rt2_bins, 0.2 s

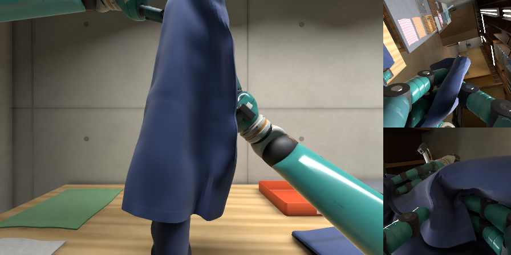R 497 -11 421, -1 74 67, -2 67 -74, 36, tips 0 -28 146, 12 25 147, -12 25 147. L 501 13 584, -9 -98 -17, -35 -13 93, 0, tips 0 11 146, 12 -5 147, -12 -4 147. Base. Head 0 0. Camera 198 0 315, 100 0 0, 0 -100 0

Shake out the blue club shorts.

0 128 128 126 128 128 128 202 128 131 128 128 126 128 128 125 128 128 128 128 128 128 128 255 128 128 128 128 128 128 128 128 128 128 128 128 128 128
